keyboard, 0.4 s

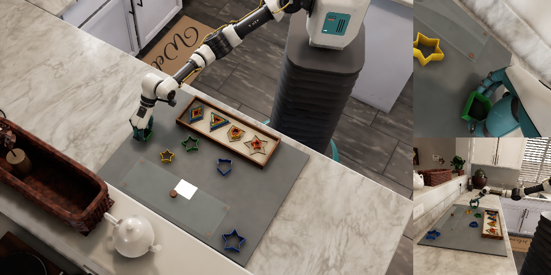R -240 1603 1023, 0 100 0, -51 0 -86, 46, tips 15 17 125, 24 77 125, 6 77 126, -10 40 66, -21 39 59. Base. Camera 1642, 0 85 53, 100 -1 0

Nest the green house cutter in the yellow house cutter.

> d6 r33 q1 x17 thumb 1 5 -1 index 1 -5 -1 middle 0 -4 -2 ring 0 0 -4 little 1 1 -4
